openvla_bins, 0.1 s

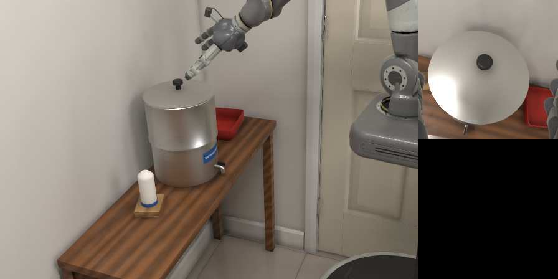R -31 -251 1676, -67 47 58, 25 -59 77, 152, tips 0 -92 176, 30 90 178, 0 90 178, -30 90 178. Base. Camera 1640, -7 -88 -47

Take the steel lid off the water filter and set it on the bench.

125 131 129 126 130 131 255 128 128 128 128 128 128 128 128 128 128 128 128 128 128 128
